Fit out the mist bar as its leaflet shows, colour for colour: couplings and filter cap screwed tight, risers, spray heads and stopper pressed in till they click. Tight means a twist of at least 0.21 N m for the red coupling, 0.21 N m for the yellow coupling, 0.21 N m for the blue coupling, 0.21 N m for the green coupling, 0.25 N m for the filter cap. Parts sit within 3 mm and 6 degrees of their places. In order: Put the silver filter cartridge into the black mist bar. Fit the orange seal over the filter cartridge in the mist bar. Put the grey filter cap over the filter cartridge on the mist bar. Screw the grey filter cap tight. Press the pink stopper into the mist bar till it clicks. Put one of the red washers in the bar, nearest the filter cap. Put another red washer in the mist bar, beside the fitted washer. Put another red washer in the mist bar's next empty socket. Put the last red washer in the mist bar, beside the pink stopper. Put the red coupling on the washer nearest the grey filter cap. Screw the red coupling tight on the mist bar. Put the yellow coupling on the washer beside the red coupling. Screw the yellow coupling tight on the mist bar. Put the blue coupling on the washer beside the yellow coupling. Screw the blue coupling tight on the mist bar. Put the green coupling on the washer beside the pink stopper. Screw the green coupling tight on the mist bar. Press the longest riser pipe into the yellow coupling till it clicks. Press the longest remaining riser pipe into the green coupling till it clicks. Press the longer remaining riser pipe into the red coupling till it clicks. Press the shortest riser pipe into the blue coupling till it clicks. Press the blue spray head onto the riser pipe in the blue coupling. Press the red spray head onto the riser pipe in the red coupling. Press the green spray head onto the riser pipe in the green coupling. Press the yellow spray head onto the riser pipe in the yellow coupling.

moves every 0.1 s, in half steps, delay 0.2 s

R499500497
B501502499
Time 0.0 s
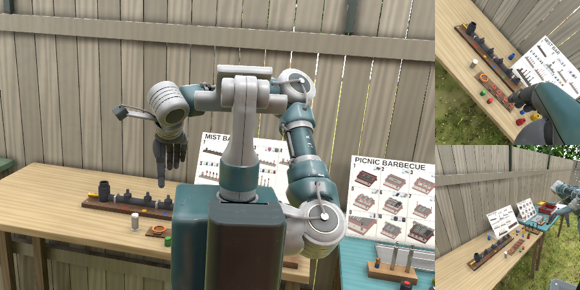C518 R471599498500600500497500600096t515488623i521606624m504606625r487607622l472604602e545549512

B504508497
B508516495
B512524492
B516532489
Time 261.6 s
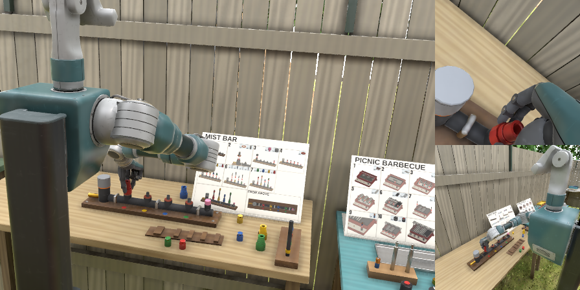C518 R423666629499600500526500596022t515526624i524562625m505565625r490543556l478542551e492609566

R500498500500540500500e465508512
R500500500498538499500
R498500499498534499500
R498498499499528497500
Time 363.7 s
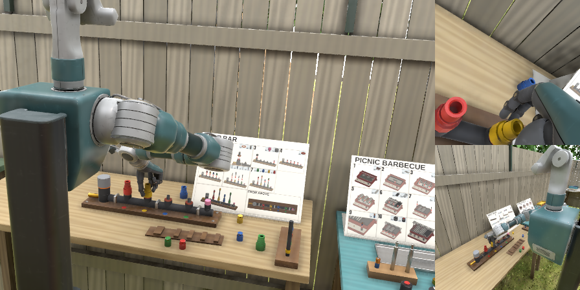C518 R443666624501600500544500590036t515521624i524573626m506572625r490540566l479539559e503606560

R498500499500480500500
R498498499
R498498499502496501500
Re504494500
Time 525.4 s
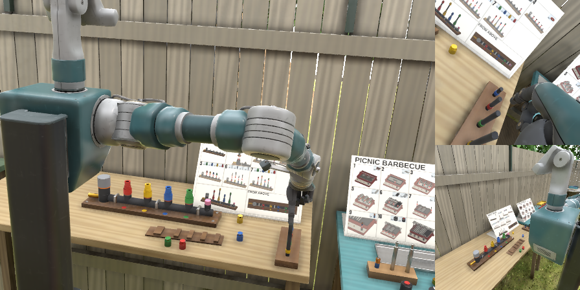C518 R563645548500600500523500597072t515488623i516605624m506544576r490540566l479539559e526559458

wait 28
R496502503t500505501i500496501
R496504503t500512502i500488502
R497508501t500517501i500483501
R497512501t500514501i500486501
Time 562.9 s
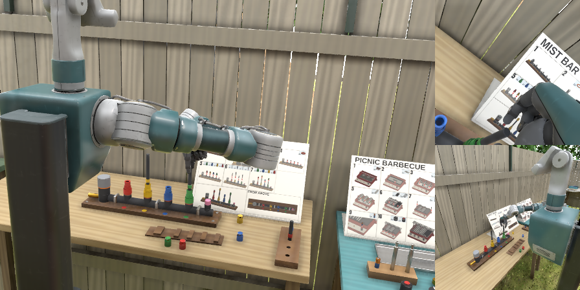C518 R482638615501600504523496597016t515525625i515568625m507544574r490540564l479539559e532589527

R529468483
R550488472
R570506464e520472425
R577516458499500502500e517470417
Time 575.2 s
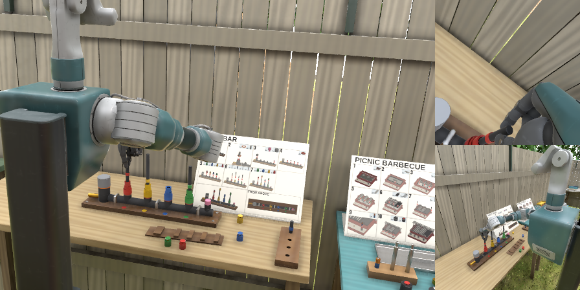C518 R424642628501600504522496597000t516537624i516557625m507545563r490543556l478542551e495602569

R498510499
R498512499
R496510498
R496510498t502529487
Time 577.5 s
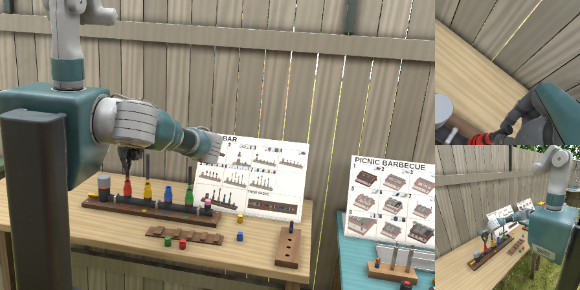C518 R424646628501600505522495597000t516537624i516557625m507545563r490543556l478542551e494603568

hold
Rt501522491i504477490
Rt500508497i501492497
Rt500499500i500501500
Rt500499500
Rt500498500i500501500
Rt500498500i500502500
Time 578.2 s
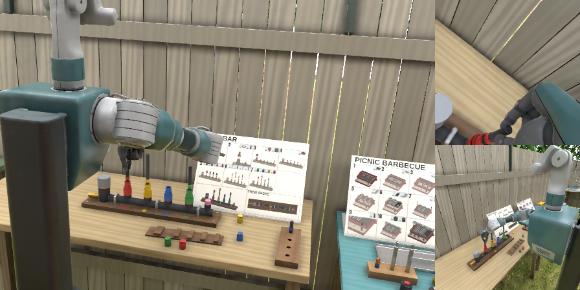C518 R424646628501600505522495597001t516536624i516558626m507545563r490543556l478542551e495603568

Rt500495499i499505499m500500502r500499501l500499501
Rt499491500i499509499m500501504r500499502l500500503
Rt499493500m500499506r500498506l500499504
R496500498m500497506r500499504l501498506
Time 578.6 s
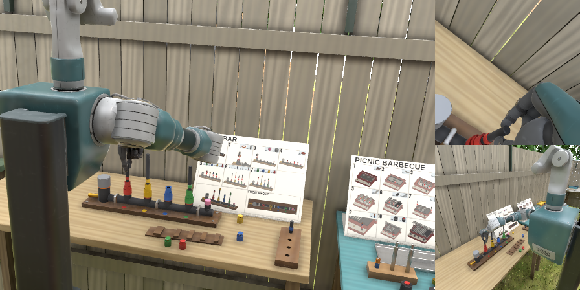C518 R424645628501600505522495597005t516533624i516561626m507545563r490543556l478542551e495603568

Ri500501500m499498506r500499507
R496492498m499500505r500499505l501499502
R498480499m500500502l500500502
R496464498m500500502
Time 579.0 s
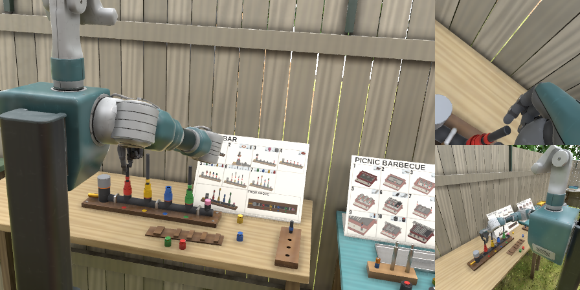C518 R424645628501600505522495597015t515526624i515569625m507543570r490541562l478540557e495603568

R496454494m500500501r500500501
R494452481l501500501
R492454467497500501500m500501501
R489468443496500500500e506488501
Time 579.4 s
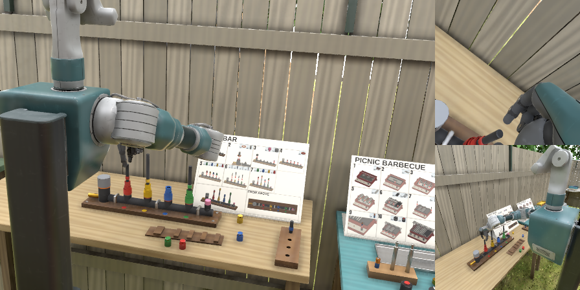C518 R424639628501600505522495597015t515526624i515568625m506543573r490540565l478540559e495601569

R489484425496500500500e508496497
R499496421495500502500
R514500428493500501500
R535504444
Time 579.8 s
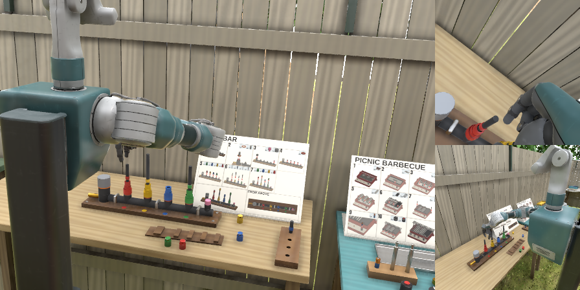C518 R422632617501600503522497597015t515526624i515568625m506544574r490540566l479540559e496598570

R555508458
R573512470
R581512476e578488430
R587512479e580480422
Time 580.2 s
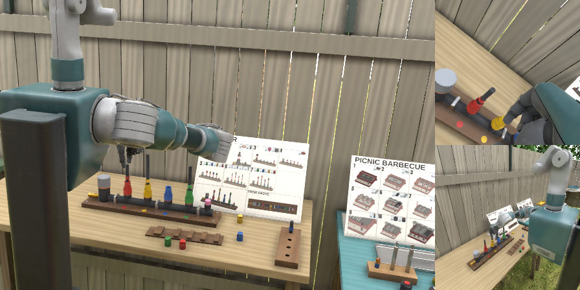C518 R429633605500600500522500597015t515526624i515568625m506544574r490540566l479540559e504600563

R587512479e576480415
R587512479e570480410
R586510481e564474404
R586510481e557470401
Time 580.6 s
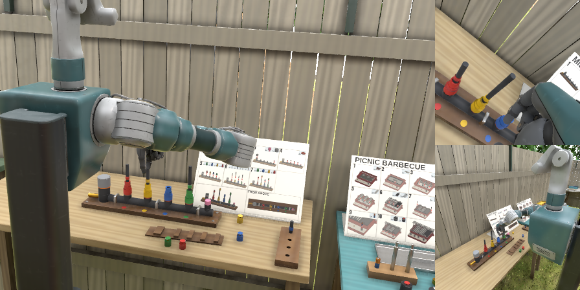C518 R447635601500600500522500597015t515526624i515568625m506544574r490540566l479540559e519597548

R587510479e550466400
R587510479
R589510480
R586510481
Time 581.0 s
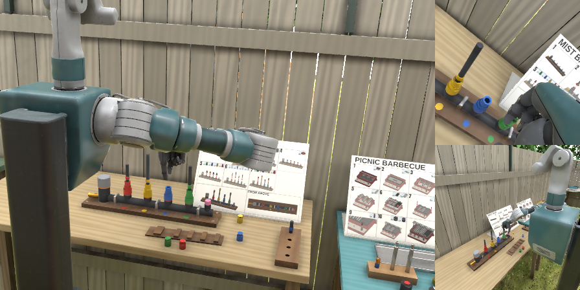C518 R466638597500600500522500598015t515526624i515568625m506544574r490540566l479540559e531591528

R586510481
R586510481
R588512481
R587512483
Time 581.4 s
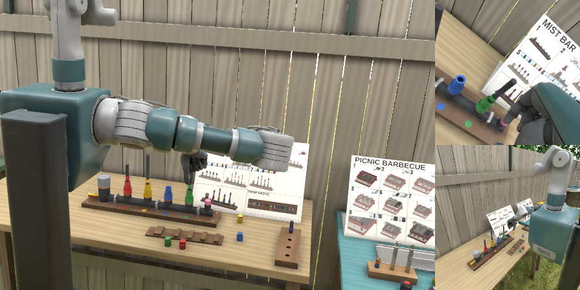C518 R485640593500600500522500598015t515526624i515568625m506544574r490540566l479540559e537584509

R588512486
R587512488
R588514490
R589514491
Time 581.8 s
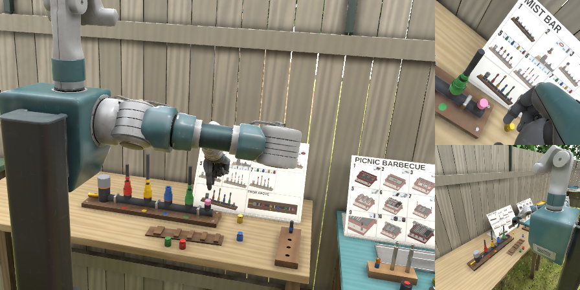C518 R503643590500600500522500598015t515526624i515568625m506544574r490540566l479540559e538577495

R589512491
R589512491
R589512491
R587512492
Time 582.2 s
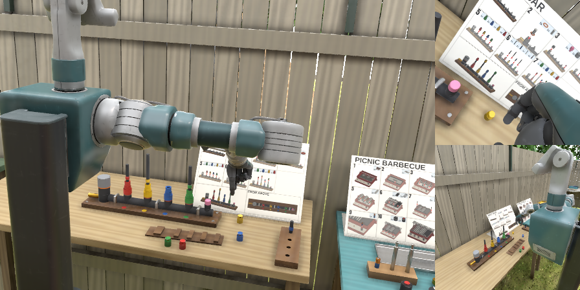C518 R522646588500600500522500598015t515526624i515568625m506544574r490540566l479540559e537572488

R587512492
R587512492
R588512490
R587514492
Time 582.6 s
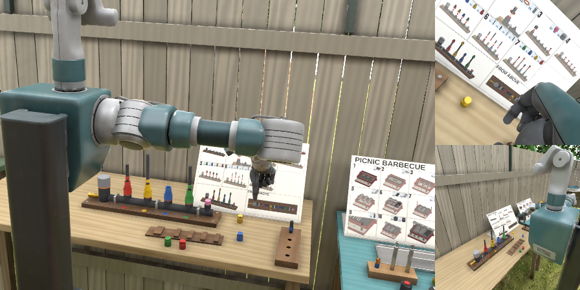C518 R541649587500600500522500598015t515526624i515568625m506544574r490540566l479540559e537571486

R584514493
R571520493
R556528495
R538538495
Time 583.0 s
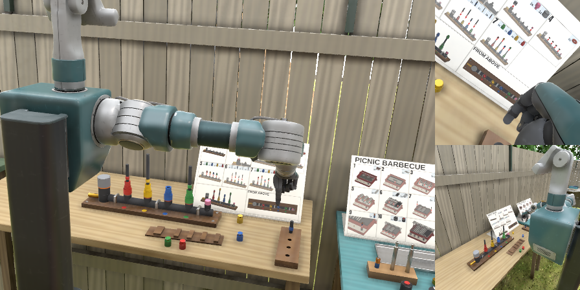C518 R560652585500600500522500597015t515526624i515568625m506544574r490540566l479540559e537572488

R524544496
R513546497
R505546498e502516523
R501542498
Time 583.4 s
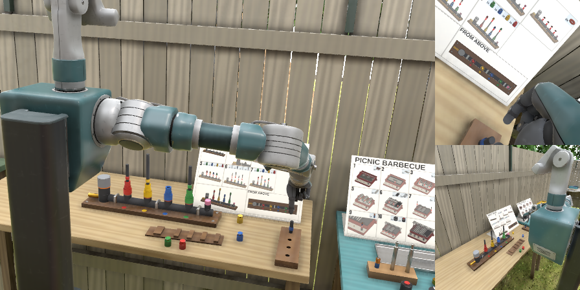C518 R570659585500600500522500598015t515526624i515568625m506544574r490540566l479540559e538576492

R500534500
R497532496
R496524498
R496516498
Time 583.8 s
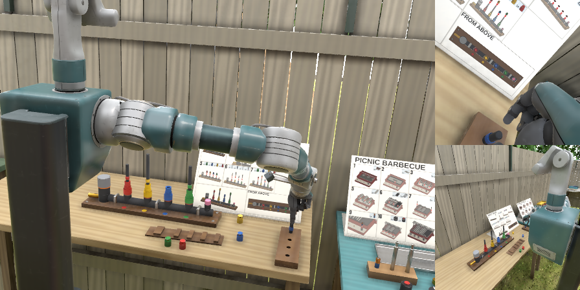C518 R571669585500600500522500598015t515526624i515568625m506544574r490540566l479540559e538579496

R496510498
hold
hold
hold
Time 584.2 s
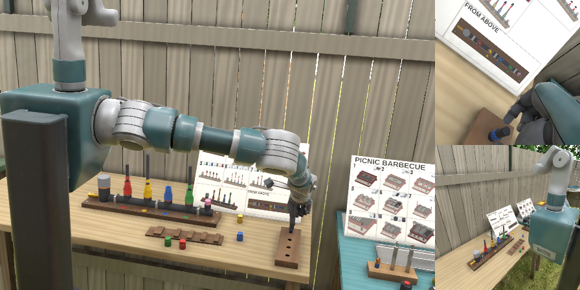C518 R572673585500600500522500598015t515526624i515568625m506544574r490540566l479540559e538581497

hold
hold
R494496499
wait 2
R496496500
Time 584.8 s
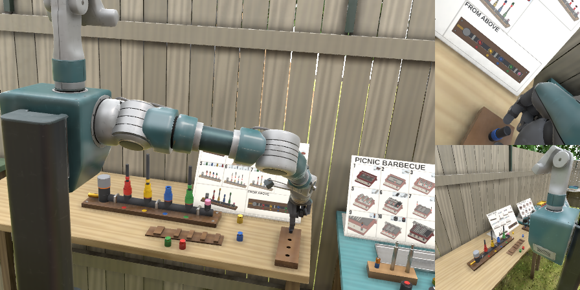C518 R572673585500600500522500597015t515526624i515568625m506544574r490540566l479540559e538581497

hold
Rt500502500i500499500
Rt500504500i500497500
Rt500504500
Rt500504500i500497500
Rt500504500i500497500
